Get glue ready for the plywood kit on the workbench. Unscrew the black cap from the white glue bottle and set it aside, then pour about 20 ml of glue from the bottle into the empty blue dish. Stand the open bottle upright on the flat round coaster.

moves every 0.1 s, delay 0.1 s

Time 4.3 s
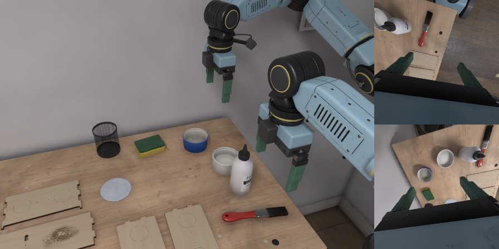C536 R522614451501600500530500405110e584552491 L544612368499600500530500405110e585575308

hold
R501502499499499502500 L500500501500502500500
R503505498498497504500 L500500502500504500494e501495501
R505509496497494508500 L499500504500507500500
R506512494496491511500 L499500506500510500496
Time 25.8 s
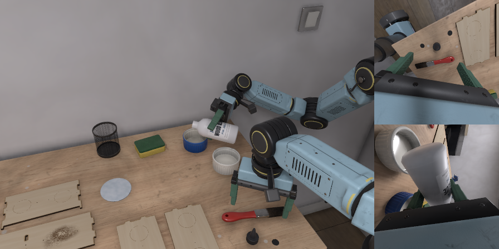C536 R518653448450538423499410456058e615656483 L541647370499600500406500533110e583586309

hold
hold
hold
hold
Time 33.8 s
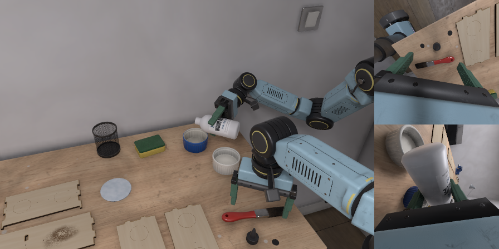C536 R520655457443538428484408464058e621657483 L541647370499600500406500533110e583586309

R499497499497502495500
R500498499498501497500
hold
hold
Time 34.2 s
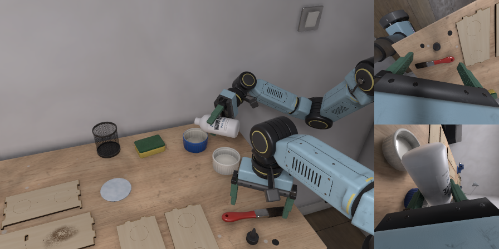C536 R520654457443539428478408468058e621657483 L541647370499600500406500533110e583586309

hold
R499499500499501499500
R499498500498502497500
hold
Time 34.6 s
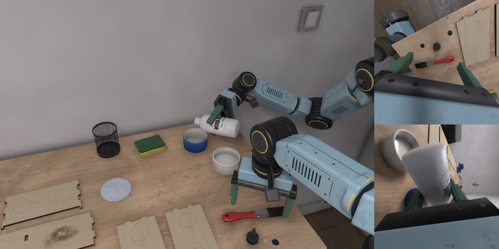C536 R519654457442538428476408470058e621657483 L541647370499600500406500533110e583586309

R500499500499500499500
hold
hold
hold
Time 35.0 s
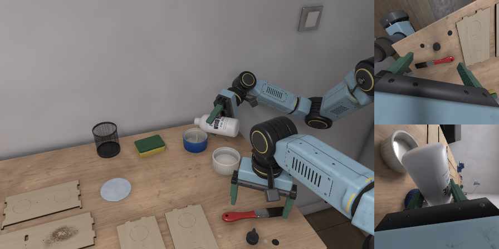C536 R519654457443538428475408471058e620657484 L541647370499600500406500533110e583586309

hold
R500499500499501499500
hold
R500499500
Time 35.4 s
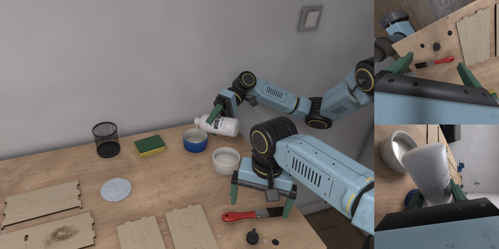C536 R519654456443538428474408472058e620657484 L541647370499600500406500533110e583586309

hold
hold
hold
hold
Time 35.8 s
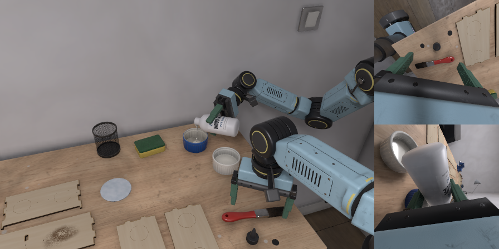C536 R519654456442538428474408472058e620657484 L541647370499600500406500533110e583586309

hold
hold
hold
hold
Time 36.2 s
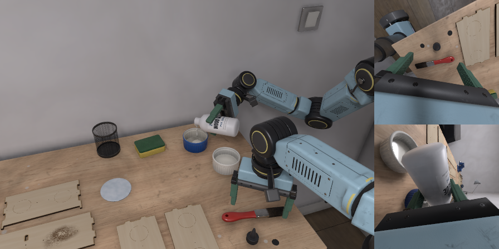C536 R519654456442538428474408472058e620657484 L541647370499600500406500533110e583586309

hold
hold
hold
hold
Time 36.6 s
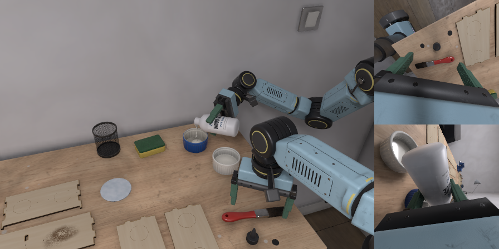C536 R519654456442538428474408472058e620657484 L541647370499600500406500533110e583586309

hold
hold
hold
hold
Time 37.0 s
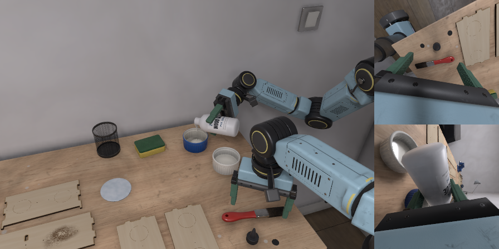C536 R519654456442538428474408472058e620657484 L541647370499600500406500533110e583586309

hold
hold
hold
hold
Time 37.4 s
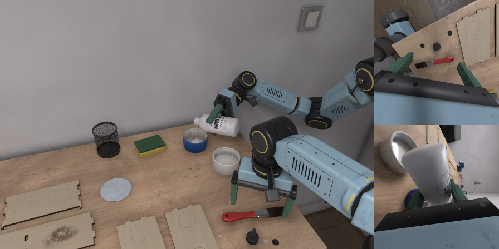C536 R519654456442538428474408472058e620657484 L541647370499600500406500533110e583586309

hold
hold
hold
hold
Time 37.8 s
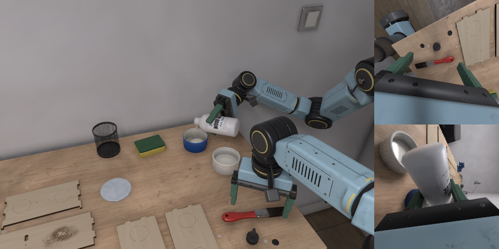C536 R519654456442538428474408472058e620657484 L541647370499600500406500533110e583586309

hold
R501503501504497505500
R503505502508495510500
R504505503510494512500
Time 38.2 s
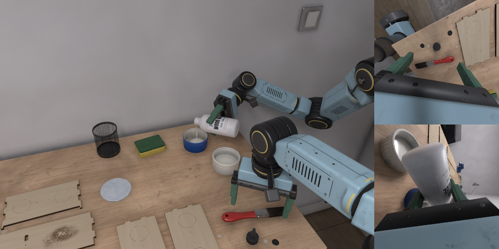C536 R520655457443538428479408468058e620657483 L541647370499600500406500533110e583586309

R503502503510493513500
R502498503510493513500
R501494504510493513500
R501492504511493513500
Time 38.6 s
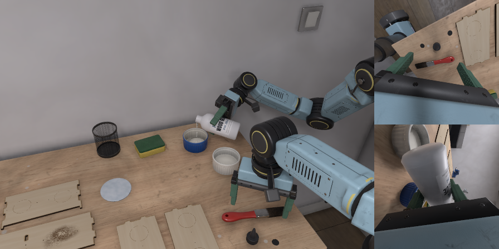C536 R521655458443538427501412453058e622657483 L541647370499600500406500533110e583586309

R500491505510494512500
R500494503506496508500
hold
R500500500500500500500
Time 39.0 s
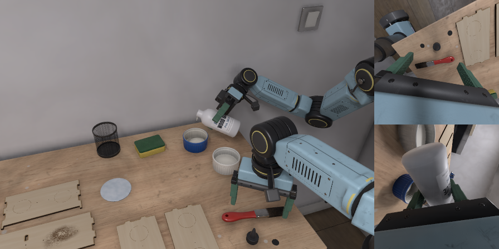C536 R521652460443538427517419444058e621656484 L541647370499600500406500533110e583586309

hold
hold
hold
hold
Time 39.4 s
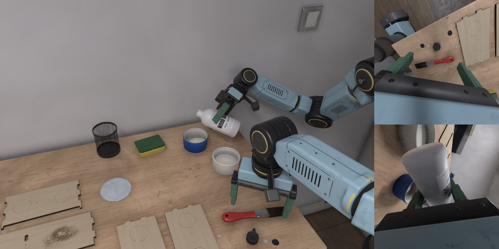C536 R521652460443538428517419444058e621656484 L541647370499600500406500533110e583586309

hold
hold
hold
hold
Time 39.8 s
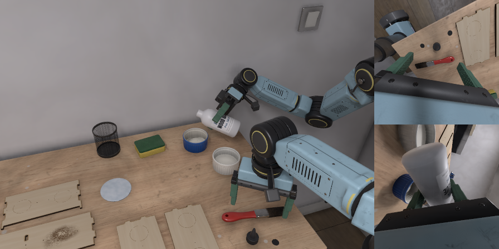C536 R521652460443538428517419444058e621656484 L541647370499600500406500533110e583586309

hold
hold
hold
hold
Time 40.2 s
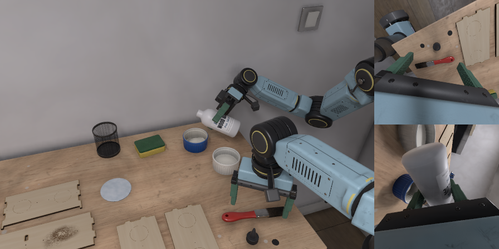C536 R521652460443538428517419444058e621656484 L541647370499600500406500533110e583586309

hold
hold
hold
hold
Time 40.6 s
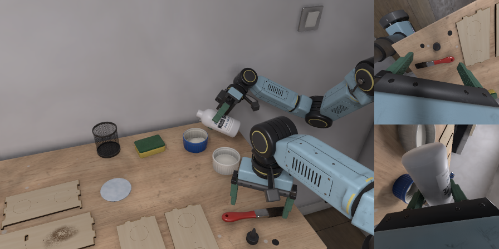C536 R521652460443538428517419444058e621656484 L541647370499600500406500533110e583586309

hold
hold
hold
hold
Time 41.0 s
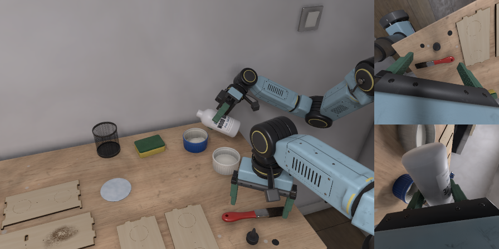C536 R521652460443538428517419444058e621656484 L541647370499600500406500533110e583586309

hold
hold
hold
hold
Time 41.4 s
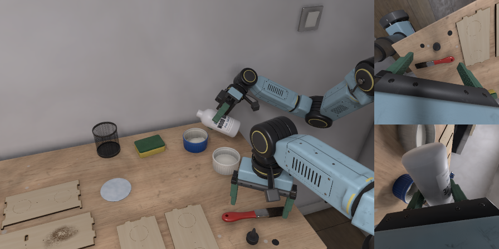C536 R521652460443538428517419444058e621656484 L541647370499600500406500533110e583586309

hold
hold
hold
hold
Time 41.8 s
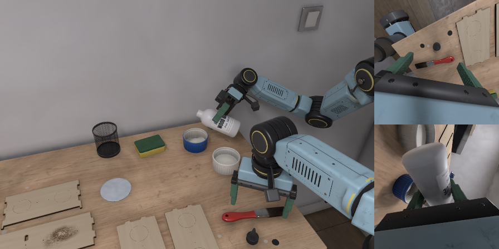C536 R521652460443538428517419444058e621656484 L541647370499600500406500533110e583586309

hold
hold
hold
hold
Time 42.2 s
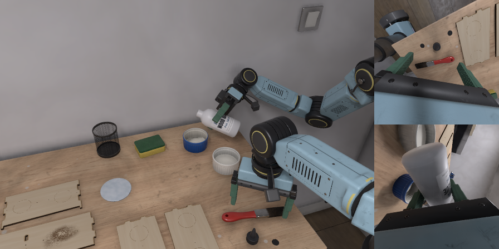C536 R521652460443538428517419444058e621656484 L541647370499600500406500533110e583586309

hold
hold
hold
hold
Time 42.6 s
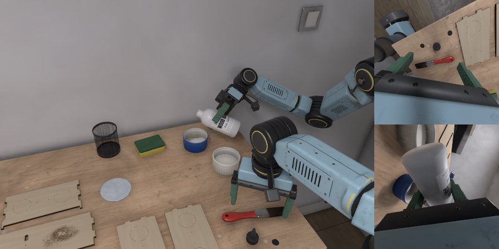C536 R521652460443538428517419444058e621656484 L541647370499600500406500533110e583586309

hold
hold
hold
hold
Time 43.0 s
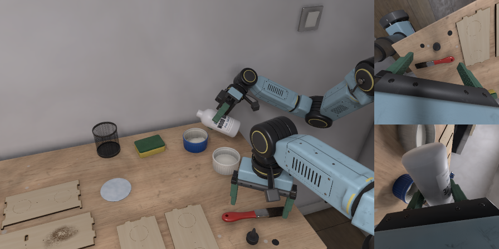C536 R521652460443538428517419444058e621656484 L541647370499600500406500533110e583586309

hold
hold
R499497499502499503500
R497495498505498506500
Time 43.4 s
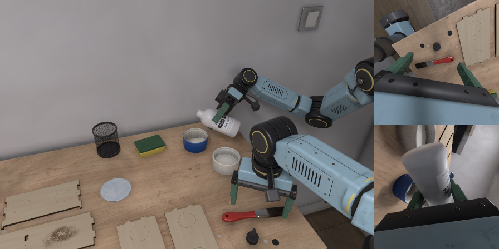C536 R521652460443538428517419444058e621656484 L541647370499600500406500533110e583586309

R494492497508496510500
R492491495510495513500
R488490492511496514500
R483491488511498514500
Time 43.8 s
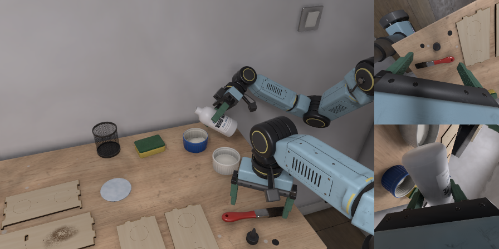C536 R518649458441538429533431436058e619656485 L541647370499600500406500533110e583586309

R473493480511500514500
R464495472510503514500
R459496467510505514500 L500500499
R458497466511505514500e472506479
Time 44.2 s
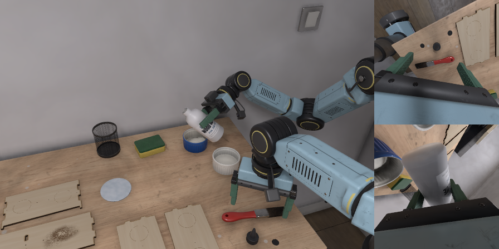C536 R505646448432535435545450426058e612657482 L541647370499600500406500533110e583586309

R458497466511505513500e470505476
R458497466512506512500e470504475
R459498467512506512500e470502472
R459499467512506511500
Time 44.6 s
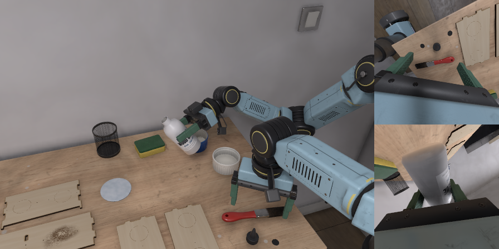C536 R487645434421532447546473416058e599658472 L541647370499600500406500533110e583586308

R460503468512506510500
R462508469511506509500
R467516473508506507500
R473524477506506504500
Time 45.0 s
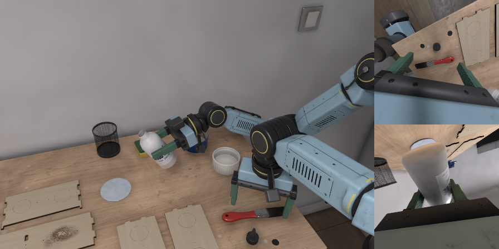C536 R470648420413527458542495409058e587658459 L541647370499600500406500533110e583586308

R482527485503505502500
R489526491502503501500
R496520496
R499513499500501500500
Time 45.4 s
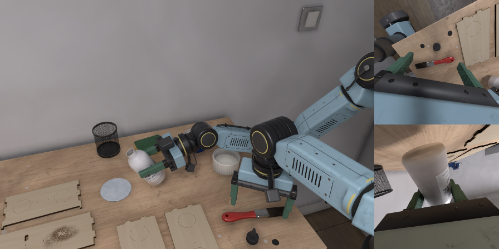C536 R463658414410526464537501407058e584659449 L541647370499600500406500533110e583586308

hold
hold
R500500501
hold
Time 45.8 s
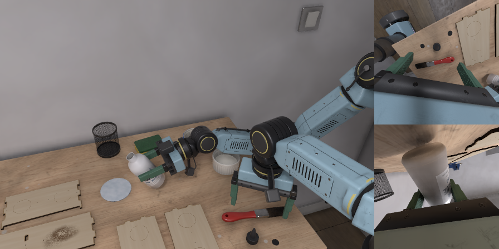C536 R463660414410526465536500407058e584659448 L541647370499600500406500533110e583586308

hold
hold
hold
hold
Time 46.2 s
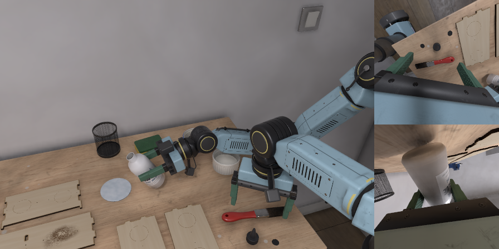C536 R463661414410526465536500407058e584659448 L541647370499600500406500533110e583586308

hold
hold
R500500500500500500509
hold
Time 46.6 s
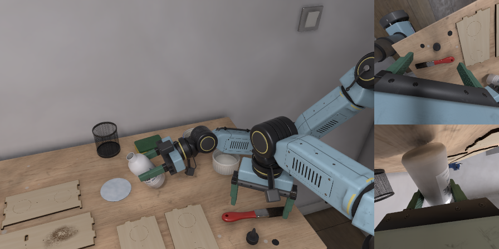C536 R463661414410526465536500407058e584659448 L541647370499600500406500533110e583586308

R500501500
R501502500
R503502501500500499500
R505501502501500498500
